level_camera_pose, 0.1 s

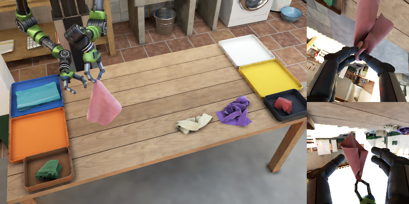R -437 1182 1176, 69 31 -66, 68 3 73, 59, tips 0 -39 146, 12 37 147, -12 38 147. L -288 970 1023, 12 76 -63, 81 30 51, 2, tips 0 11 145, 12 -6 146, -12 -11 146. Base. Camera 1393, 0 74 67, 100 0 0
R391796544569531434568503573059t500500500i500500500m500500500 L428743506512576437581530551002t500500500i500500500m500500500 B500500500

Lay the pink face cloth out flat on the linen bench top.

Rt500499500m500501500 L428742506512576437580530551000t500493497i500506498m500503499
